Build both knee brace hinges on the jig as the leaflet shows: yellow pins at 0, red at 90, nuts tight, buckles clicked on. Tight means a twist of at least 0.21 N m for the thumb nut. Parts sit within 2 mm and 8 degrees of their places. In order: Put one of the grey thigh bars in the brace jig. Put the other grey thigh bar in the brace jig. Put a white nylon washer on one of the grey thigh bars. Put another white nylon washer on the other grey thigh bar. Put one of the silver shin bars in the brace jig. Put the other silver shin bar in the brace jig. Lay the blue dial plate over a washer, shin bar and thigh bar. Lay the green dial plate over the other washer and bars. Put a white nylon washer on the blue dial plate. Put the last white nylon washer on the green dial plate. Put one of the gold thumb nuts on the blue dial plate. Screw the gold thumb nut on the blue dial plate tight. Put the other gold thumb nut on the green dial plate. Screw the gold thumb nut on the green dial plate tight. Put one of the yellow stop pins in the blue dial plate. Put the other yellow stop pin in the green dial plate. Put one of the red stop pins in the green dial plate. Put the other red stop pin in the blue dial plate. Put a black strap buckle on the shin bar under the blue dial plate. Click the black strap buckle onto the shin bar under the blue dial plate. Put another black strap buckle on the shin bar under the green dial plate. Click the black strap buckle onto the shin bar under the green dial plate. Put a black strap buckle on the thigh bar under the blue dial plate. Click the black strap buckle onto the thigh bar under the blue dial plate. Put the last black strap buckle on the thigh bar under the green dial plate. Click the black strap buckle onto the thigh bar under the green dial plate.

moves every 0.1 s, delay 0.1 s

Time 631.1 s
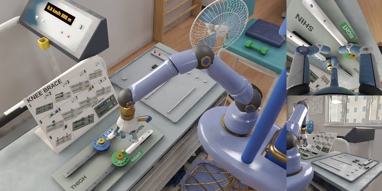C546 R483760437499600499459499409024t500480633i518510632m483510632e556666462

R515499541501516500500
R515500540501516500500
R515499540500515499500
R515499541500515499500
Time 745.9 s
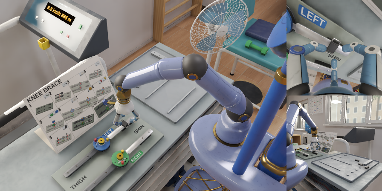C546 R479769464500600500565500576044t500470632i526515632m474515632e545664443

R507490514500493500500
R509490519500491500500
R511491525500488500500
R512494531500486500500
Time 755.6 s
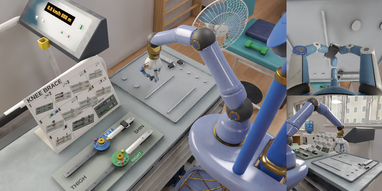C546 R514764536500600501474499597029t500475632i518511632m482510632e559661481

R498495461499516499500
R496496461499517499500
R495496460499518500500
R496496460499517500500
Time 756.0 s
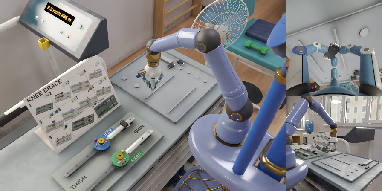C546 R513762519500600500499500600029t500475632i518511632m482510632e561656471

R497496459500516500500
R497496460500517500500
R496496460499517500500
R496496460499517499500
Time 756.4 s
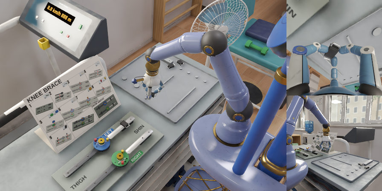C546 R511761500499600501525499597029t500475632i518511632m482510632e564651461

R496497460499517499500
R497497461500516500500i500495499m501496498
R497496462500516500500
R496496463499514500500
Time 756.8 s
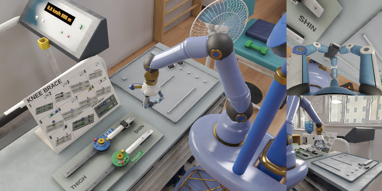C546 R510759483500600501549500587029t500475632i518511632m482510632e567649453

R495498465499511500500
R493500468500507500500
R493501470500504500500
R493501472
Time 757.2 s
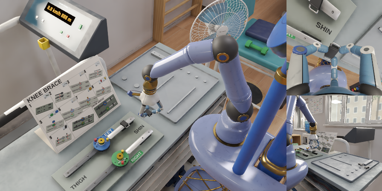C546 R508758467500600501563500578029t500475632i518511632m482511632e569648447

R494501473499500500500
R493502474
R493502474
R494502475
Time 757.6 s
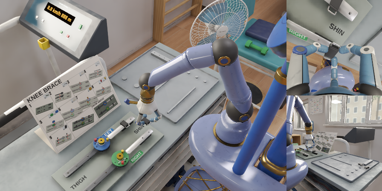C546 R505759455500600500564500577029t500475632i518511632m482511632e568648444

R495502478
R495502484
R497501489
R499501494
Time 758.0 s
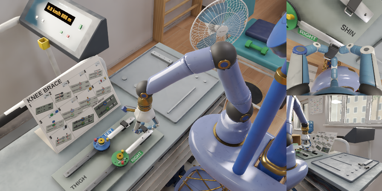C546 R502760446500600500564500577029t500475632i518511632m482511632e567649441

R500500498
hold
hold
hold
R500501500
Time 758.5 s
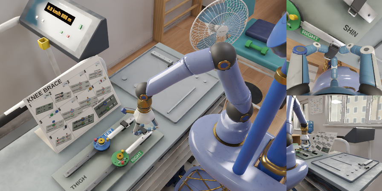C546 R502760444500600500564500577029t500475632i518511632m482511632e566649440

R499503501
R499505501
R500506500
R500506500
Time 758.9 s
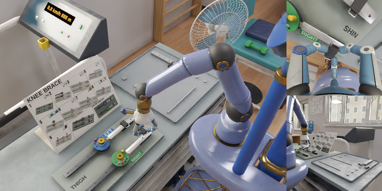C546 R501762444500600500564500577029t500475632i518511632m482511632e565650440

R500505500
R500505501
R500505501
R500506500
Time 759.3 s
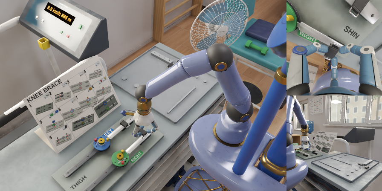C546 R502765444500600500564500577029t500475632i518511632m482511632e564651440

R500506500
R499505500
R499505501
R500505501
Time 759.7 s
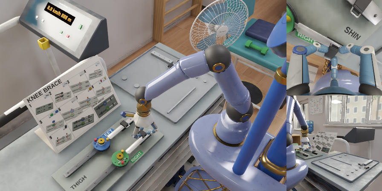C546 R501767444500600500564500577029t500475632i518511632m482511632e562652440

R500505500
R500505500
R500506500
R501506500
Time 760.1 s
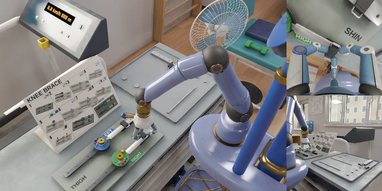C546 R501770445500600500564500577029t500475632i518511632m482511632e561652440

R501505500
R501505500
R501504500
R500502500
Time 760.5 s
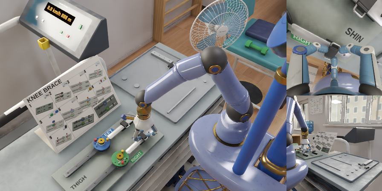C546 R501772444500600500564500577029t500475632i518511632m482511632e559653439

R500501501
hold
R500500500
hold
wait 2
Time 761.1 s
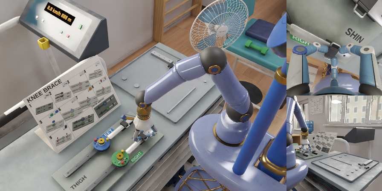C546 R501773445500600500564500577029t500475632i518511632m482511632e559653439

hold
R500501499
hold
R500501500
R500501500
R500501500
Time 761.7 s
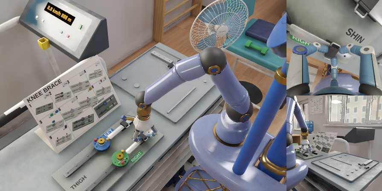C546 R501773444500600500564500577029t500475632i518511632m482511632e559654439

R500501500
hold
R501501500
hold
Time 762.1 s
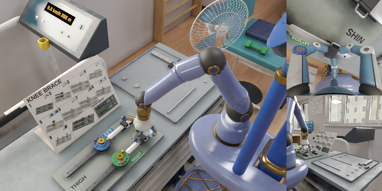C546 R501773444500600500564500577029t500475632i518511632m482511631e558654439

R500501500
R500501500
R500500500
hold
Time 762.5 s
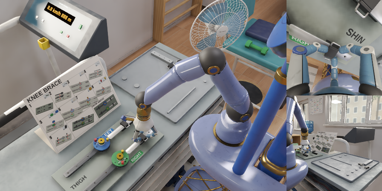C546 R501774444500600500564500577029t500475632i518511632m482511631e558654439

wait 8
R501501501t500507496m500496500
hold
hold
hold
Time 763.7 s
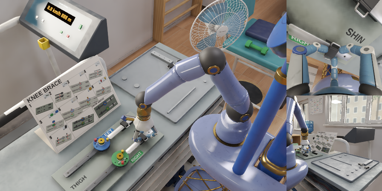C546 R502774444500600500564500577029t500475632i518511632m482511632e558654439

hold
hold
R501501500
hold
hold
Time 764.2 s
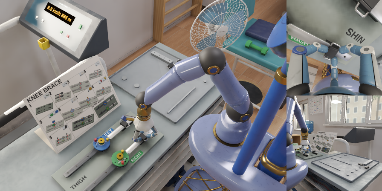C546 R502774445500600500564500577029t500475632i518511632m482511632e558654439

R500501500
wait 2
Rt500506497i499496499
R500500501t500503499i500498500m500498500
Rt500499500i501500500m499500500
Ri501501500m499501500
Rt500498500i502501500m498501500
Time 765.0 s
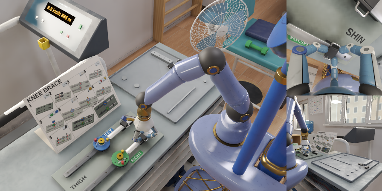C546 R502774445500600500564500577029t500474632i518511632m482511632e558654439

hold
Ri501500500
R500499500t500497500i503501500m497501500
hold
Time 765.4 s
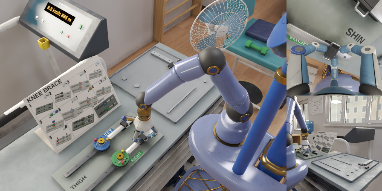C546 R502774445500600500564500577033t500472632i520512632m480512632e558654439

Rt500498500i503502500m497502500
Rt500501500
Rt500502500i502501500
R500499501m499501500
R500497500
